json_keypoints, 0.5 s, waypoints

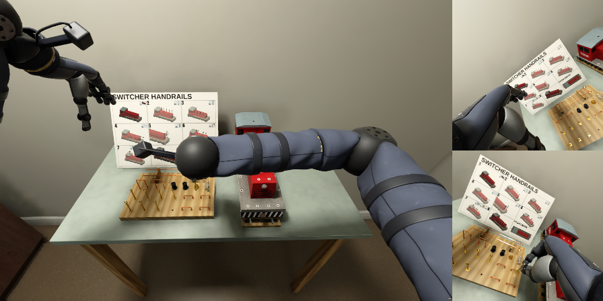R 488 76 979, 9 16 -98, 99 -11 7, 0, tips 16 42 124, 17 54 126, 6 44 68, -10 41 61, -22 40 55. L 539 288 1153, 0 0 -100, -100 0 0, 96, tips 15 12 123, 21 -106 124, 4 -106 125, -13 -107 122, -28 -104 102. Base. Camera 135 -2 1375, 76 -2 -65, -2 -100 0
{"right": {"points": [477.6, 56.4, 1096.8, 478.0, 77.3, 978.3, 497.9, 75.2, 979.6], "thumb": [16.0, 41.8, 124.3], "index": [16.6, 54.0, 126.0], "middle": [6.1, 44.2, 67.8], "ring": [-10.1, 40.9, 61.1], "little": [-21.5, 39.9, 55.2]}, "left": {"points": [539.3, 287.8, 1272.8, 481.3, 287.7, 1152.8, 597.3, 287.8, 1152.7], "thumb": [15.0, 12.0, 123.1], "index": [21.1, -105.7, 124.2], "middle": [4.0, -106.2, 125.3], "ring": [-12.6, -106.9, 121.5], "little": [-28.2, -104.4, 102.2]}, "base": [0.0, 0.0, 0.000]}

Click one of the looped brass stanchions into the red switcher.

{"right": {"points": [490.1, -89.1, 1152.2, 490.3, -68.5, 1033.5, 510.1, -70.6, 1034.9], "thumb": [17.0, 46.7, 122.6], "index": [17.3, 49.8, 124.4], "middle": [6.1, 44.2, 67.7], "ring": [-10.2, 40.4, 61.4], "little": [-21.3, 39.9, 55.2]}, "left": {"points": [539.3, 287.7, 1272.8, 481.2, 287.6, 1152.9, 597.2, 287.7, 1152.8]}}
